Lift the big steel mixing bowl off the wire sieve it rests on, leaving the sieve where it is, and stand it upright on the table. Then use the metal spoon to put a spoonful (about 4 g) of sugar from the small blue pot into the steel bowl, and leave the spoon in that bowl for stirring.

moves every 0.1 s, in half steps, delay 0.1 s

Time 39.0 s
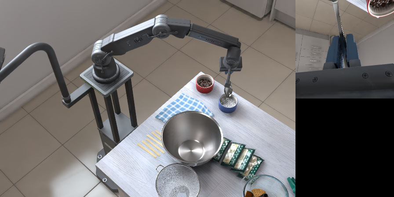C551 R572853567503592540400501504011

R500510496
R503524494500502500500
R503536492500504498500
R503542490500506498500
R503540490
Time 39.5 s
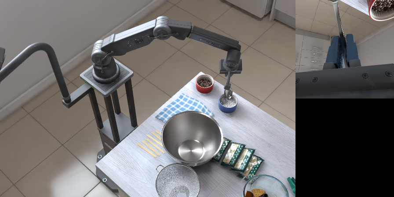C551 R573858566504592540400502506011

R503536490498502500500
R501530492492500499500
R499526494488500499500
R498526498480500500500
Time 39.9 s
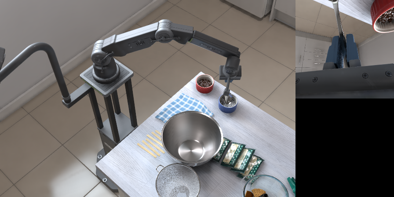C551 R573866564505593536400503507011

R500528496474500501500
R500530496470500501500
R501530494470500501500
R501526492470500501500
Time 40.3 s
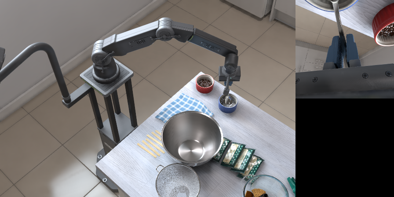C551 R573872563504598518400503507011

R501524492470500501500
R498520498468500501500
R500514504468500501500
R499512506468500501500
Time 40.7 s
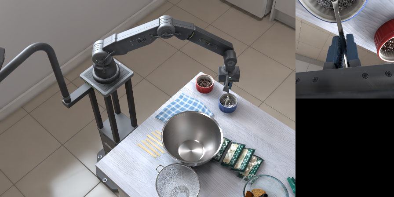C551 R573876562504600495400504506011

R500512504468500503500
R500512504466500503500
R501510506466500501500
R501506506466500501500
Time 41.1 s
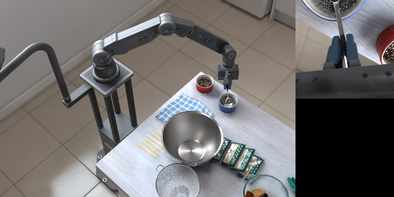C551 R573879563502596471400504505011

R499502506466500501500
R499498506472500501500
R500498504480500500500
R502498502488500499500
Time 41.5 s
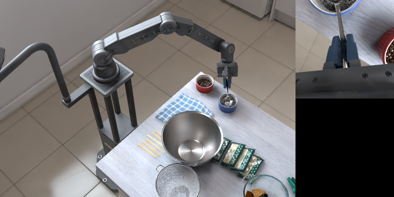C551 R573879564502587451400504504011

hold
hold
hold
hold
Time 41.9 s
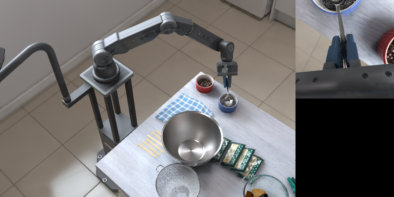C551 R573879564502585448400505504011

hold
hold
R498498502498500500500
R498494502494500501500
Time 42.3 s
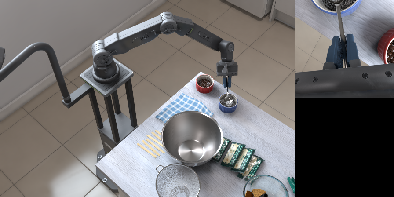C551 R573879564502585448400505504011

R498490502488500501500
R498486502482502498500
R500484502480502498500
R502484500480502500500
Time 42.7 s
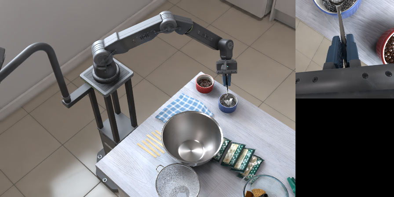C551 R572876565502579438400506504011

R502488498484502500500
R500492500490502501500
R500494500
R502496500498500500500
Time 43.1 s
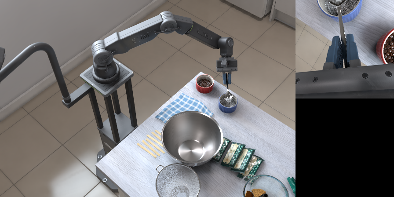C551 R573874565501573432400506505011

hold
hold
hold
R500498500
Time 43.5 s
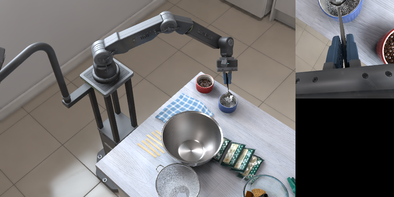C551 R573874565501573432400506505011

R500494500498500502500
R498490500
R498486498496500500500
R498480498496502500500
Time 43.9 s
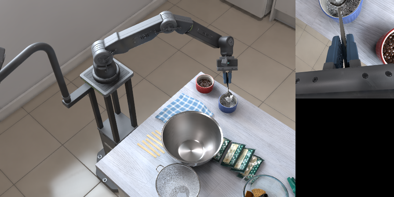C551 R573872564501572431400506505011

R498478498496502502500
R500472498494502501500
R500468496492502501500
R500464496492502501500
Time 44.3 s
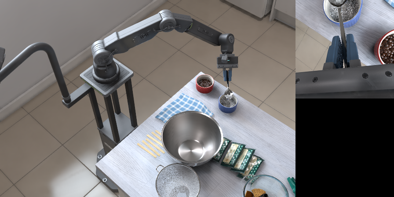C551 R573866564499569428400505506011

R498460496492502501500
R498458498492502501500
R498458498490504501500
R498458496490504501500
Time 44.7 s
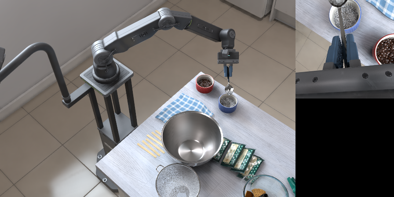C551 R572858563497565424400505508011

R499460494492502501500
R499466494494502501500
R500474496494502501500
R500480498
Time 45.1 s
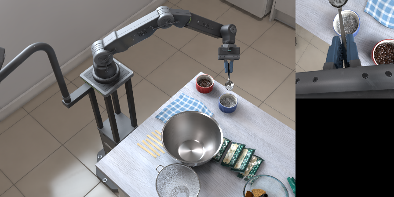C551 R572850562495561421401504509011

R500486498496502500500
hold
hold
hold
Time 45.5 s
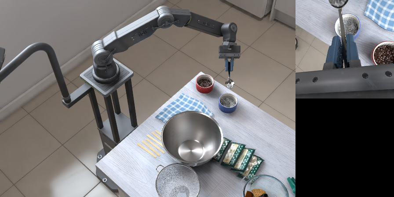C551 R572849562495559420401505510011

hold
hold
hold
hold
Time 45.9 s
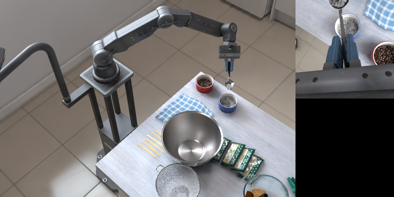C551 R572849562495559420401505510011

hold
hold
hold
hold
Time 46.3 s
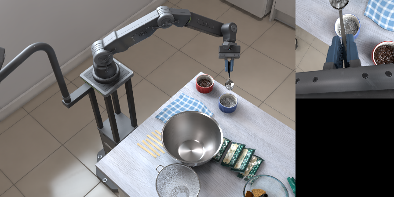C551 R572849562495559420401505510011

hold
hold
R496498498500500502500
R493498493
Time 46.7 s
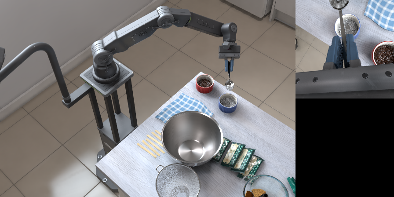C551 R572849562494559420401504510011

R486496482498500504500
R479496474496500504500
R468496461494502503500
R461494450494502503500
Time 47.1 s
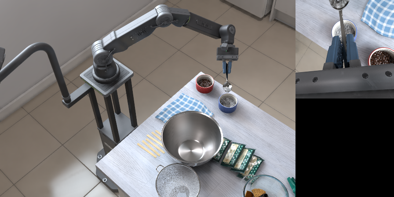C551 R567848556493557418401502510011

R454494439494502503500
R452494435494502501500
R449494432494504501500
R447492432496504502500
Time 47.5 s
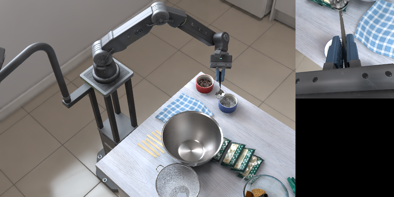C551 R557847543490553416401501512011

R446492434496502502500
R448492434496502500500
R446494434496504500500
R445496432
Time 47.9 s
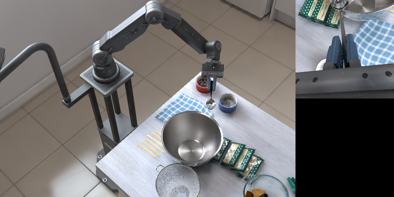C551 R546845528489551415401501514011

R445498430500502500500
R447498430502502500500
R451500433506504501500
R456502437512502499500
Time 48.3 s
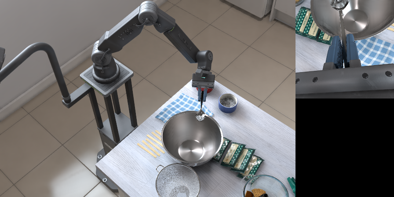C551 R534845514487553416401501516011

R465506444519502496500
R473510451525502494500
R482512458531500495500
R487514465537500494500
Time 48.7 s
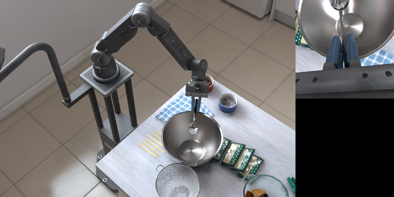C551 R528847503488567427401501517011

R493514473539500492500
R496514479541500492500
R497514486541500494500
R497512488541500494500
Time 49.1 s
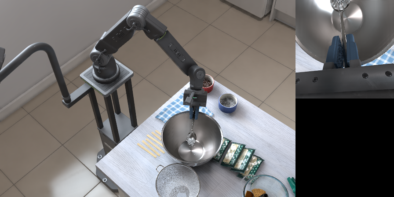C551 R527850498492584447402502517011

R497508492541500494500
R499506494541500492500
R499504494541500492500
R499500494541500494500
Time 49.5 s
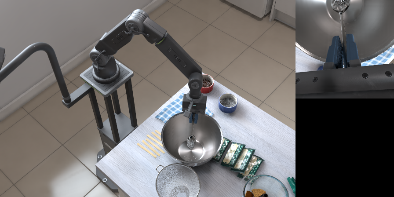C551 R527852496498598478402502518011

R499498494537500494500
R499500494533500493500
R498498496522500496500
R500498498514500497500
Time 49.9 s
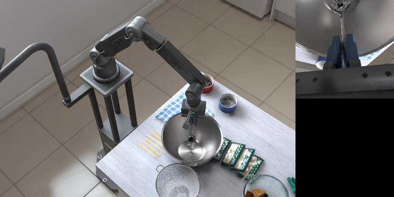C551 R526851495502600501402501518011

hold
hold
hold
hold
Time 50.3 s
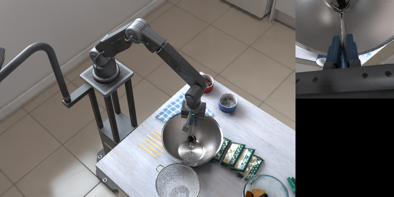C551 R526851495502600504402502518011

hold
hold
R500500500502500500500
hold
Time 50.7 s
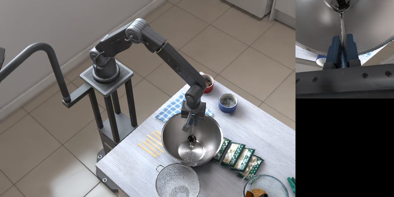C551 R527851495502600505402501518011

hold
R499508494496500500500
R497518488490500501500
R496532481484500502500
